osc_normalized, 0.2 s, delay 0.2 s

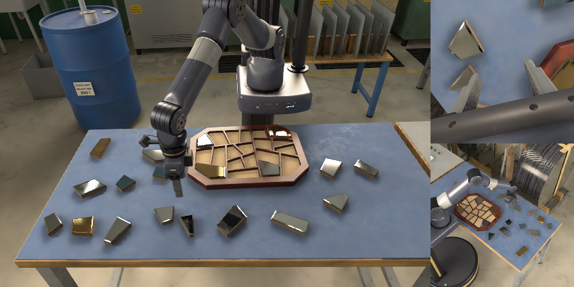R 574 -285 79, -1 0 -100, -100 -2 1, 66. Base. Camera 1195 -135 722, -78 -5 -63, -3 100 -5

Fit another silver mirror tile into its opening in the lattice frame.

[0.114, -0.098, -0.067, -0.002, 0.000, 0.076, -0.20, 0.000, 0.000, 0.000]
